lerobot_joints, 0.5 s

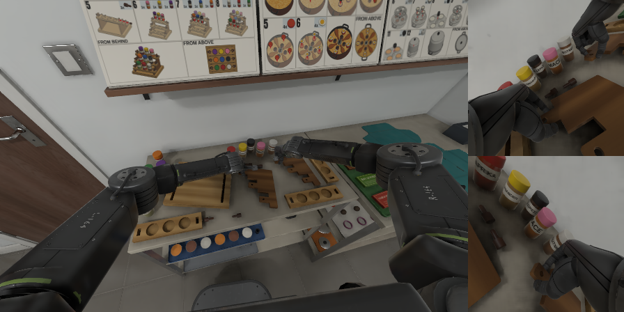R joints 79 44 -111 75 53 -34 50, 631 -291 31, 0 -9 -100, 99 10 -1, 11, tips 14 21 104, 13 52 105, 6 37 53, -8 36 47, -18 35 43. L joints 68 4 -97 68 39 -49 78, 577 -107 31, -4 -21 -98, -99 17 1, 11, tips 13 -22 104, 13 -53 105, 6 -38 52, -9 -36 47, -18 -35 43. Torso joints 729. Base. Camera 134 -11 620, 68 -8 -73, -11 -99 0
{"right_j1.pos": 79.0, "right_j2.pos": 44.4, "right_j3.pos": -110.8, "right_j4.pos": 74.8, "right_j5.pos": 53.0, "right_j6.pos": -33.6, "right_j7.pos": 50.2, "right_grip.pos": 14, "right_thumb_x.pos": 13.6, "right_thumb_y.pos": 20.6, "right_thumb_z.pos": 103.8, "right_index_x.pos": 12.9, "right_index_y.pos": 51.9, "right_index_z.pos": 105.1, "right_middle_x.pos": 5.8, "right_middle_y.pos": 37.4, "right_middle_z.pos": 53.0, "right_ring_x.pos": -8.2, "right_ring_y.pos": 35.6, "right_ring_z.pos": 46.8, "right_little_x.pos": -18.2, "right_little_y.pos": 35.2, "right_little_z.pos": 42.8, "left_j1.pos": 67.9, "left_j2.pos": 4.3, "left_j3.pos": -96.9, "left_j4.pos": 67.7, "left_j5.pos": 38.9, "left_j6.pos": -48.9, "left_j7.pos": 78.4, "left_grip.pos": 14, "left_thumb_x.pos": 13.4, "left_thumb_y.pos": -21.9, "left_thumb_z.pos": 104.0, "left_index_x.pos": 12.7, "left_index_y.pos": -53.1, "left_index_z.pos": 105.2, "left_middle_x.pos": 5.7, "left_middle_y.pos": -37.9, "left_middle_z.pos": 52.4, "left_ring_x.pos": -8.5, "left_ring_y.pos": -35.8, "left_ring_z.pos": 47.0, "left_little_x.pos": -18.2, "left_little_y.pos": -35.1, "left_little_z.pos": 42.8, "t1.pos": 729.4, "forward.pos": 0.0, "left.pos": 0.0, "turn_left.pos": 0.0}

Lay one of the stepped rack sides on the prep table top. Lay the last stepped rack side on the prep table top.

{"right_j1.pos": 76.7, "right_j2.pos": 43.5, "right_j3.pos": -110.6, "right_j4.pos": 71.6, "right_j5.pos": 52.0, "right_j6.pos": -31.2, "right_j7.pos": 50.0, "right_grip.pos": 0, "right_thumb_x.pos": 14.2, "right_thumb_y.pos": 34.8, "right_thumb_z.pos": 99.8, "right_index_x.pos": 15.9, "right_index_y.pos": 36.7, "right_index_z.pos": 99.8, "right_middle_x.pos": 5.7, "right_middle_y.pos": 37.5, "right_middle_z.pos": 53.0, "right_ring_x.pos": -8.2, "right_ring_y.pos": 35.7, "right_ring_z.pos": 46.5, "right_little_x.pos": -17.9, "right_little_y.pos": 35.3, "right_little_z.pos": 42.8, "left_j1.pos": 67.0, "left_j2.pos": 2.0, "left_j3.pos": -99.0, "left_j4.pos": 64.2, "left_j5.pos": 37.6, "left_j6.pos": -46.9, "left_j7.pos": 80.1, "left_grip.pos": 0, "left_thumb_x.pos": 15.4, "left_thumb_y.pos": -37.1, "left_thumb_z.pos": 99.4, "left_index_x.pos": 14.7, "left_index_y.pos": -38.2, "left_index_z.pos": 100.2, "left_middle_x.pos": 5.7, "left_middle_y.pos": -37.9, "left_middle_z.pos": 52.3, "left_ring_x.pos": -8.8, "left_ring_y.pos": -35.2, "left_ring_z.pos": 46.8, "left_little_x.pos": -17.9, "left_little_y.pos": -35.1, "left_little_z.pos": 42.7, "t1.pos": 729.3, "forward.pos": -0.1, "left.pos": 0.1, "turn_left.pos": 0.0}
